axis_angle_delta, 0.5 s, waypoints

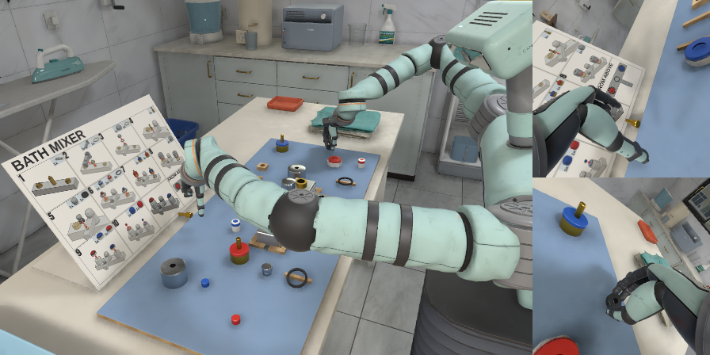R 546 -379 39, 0 0 -100, 62 -79 0, 17, tips 13 25 104, 20 55 105, 5 54 105. L 758 97 62, 9 1 -100, -83 56 -7, 53, tips 13 5 105, 13 -84 105, 5 -37 62. Base. Camera 264 759 587, 36 -79 -50, -92 -40 -3

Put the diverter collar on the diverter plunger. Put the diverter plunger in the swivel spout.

right position: 0.0 0.0 0.0; gripper: 0.3; thumb: 0.1 1.2 -0.4; index: -0.1 -0.7 -0.2; middle: 0.0 -0.5 -0.2
left position: 0.3 -0.2 -0.3; rotation: 0.15 -0.47 -0.87 21.4; gripper: 4.3; thumb: 0.0 -0.7 0.0; index: 0.0 0.6 0.0; middle: 0.1 0.0 0.1
